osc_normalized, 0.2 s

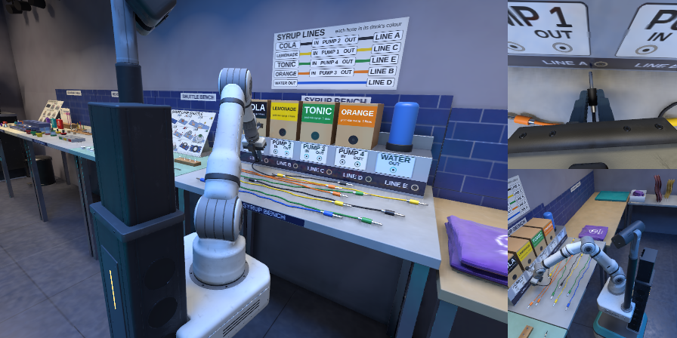R 621 352 63, 49 10 -87, 26 -97 3, 14. Base. Camera -331 -458 348, 72 64 -27, 67 -74 4

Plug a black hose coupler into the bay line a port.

[0.022, -0.047, -0.031, 0.023, -0.011, -0.112, 1.00, 0.000, 0.000, 0.000]
